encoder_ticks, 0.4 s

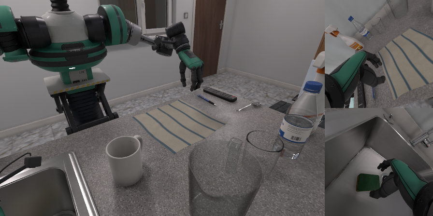R joints 75 48 -92 72 -123 38 -139, 634 -298 829, 1 1 -100, 100 -1 1, 78, tips 15 0 124, 24 93 126, 6 93 125, -10 40 66, -22 39 60. L joints 14 65 -1 125 53 -81 34, 459 327 1014, 0 0 -100, -100 -4 0, 35, tips 15 -22 125, 24 -72 125, 7 -72 125, -10 -40 66, -21 -39 60. Torso joints 291. Camera 944 -139 1282, -72 50 -49, 58 82 -2
2900,2594,998,2863,652,2477,471,78,15,0,124,24,93,126,6,93,125,-10,40,66,-22,39,60,2211,2787,2040,3465,2653,1126,2434,35,15,-22,125,24,-72,125,7,-72,125,-10,-40,66,-21,-39,60,291

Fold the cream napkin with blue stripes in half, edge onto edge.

2993,2686,1035,3020,701,2613,452,43,15,18,124,24,74,126,6,73,125,-10,40,66,-21,39,60,2211,2787,2040,3465,2653,1126,2434,34,15,-22,125,24,-72,125,7,-71,125,-10,-40,66,-21,-39,60,291
